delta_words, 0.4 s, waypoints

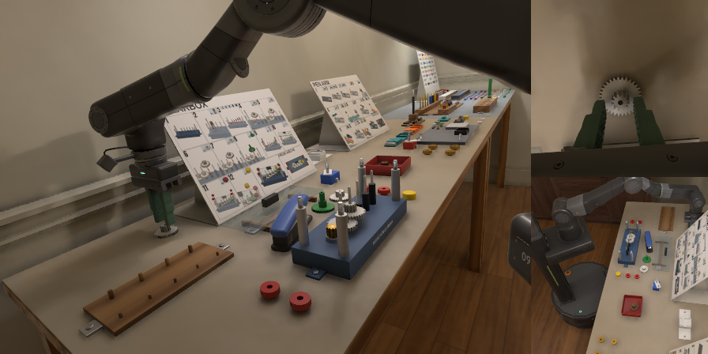R -250 250 651, 0 100 0, -78 0 62, 29. Base. Camera 287, -3 28 96, 99 12 0

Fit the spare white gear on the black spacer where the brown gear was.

R left 2 down 15 near 1 tipaway 0
